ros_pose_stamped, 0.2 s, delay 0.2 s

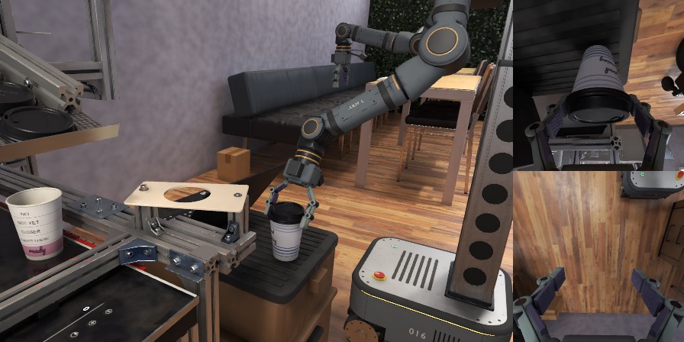R 504 -374 805, 0 0 -100, 0 100 0, 106. L 316 496 567, 8 52 -85, -99 16 0, 92. Camera -35 1218 957, 49 -81 -32, -85 -52 2
right_pose: {position: {x: 0.5038, y: -0.3744, z: 0.8046}, orientation: {x: 0.000, y: -1.000, z: 0.001, w: 0.001}}
right_gripper: {position: 0.1059}
left_pose: {position: {x: 0.3161, y: 0.4958, z: 0.5669}, orientation: {x: -0.625, y: 0.731, z: 0.178, w: 0.207}}
left_gripper: {position: 0.0924}

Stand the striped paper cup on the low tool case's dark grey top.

right_pose: {position: {x: 0.5037, y: -0.3747, z: 0.8045}, orientation: {x: 0.000, y: -1.000, z: 0.001, w: 0.001}}
left_pose: {position: {x: 0.3161, y: 0.4953, z: 0.5614}, orientation: {x: -0.625, y: 0.732, z: 0.177, w: 0.207}}
left_gripper: {position: 0.0866}
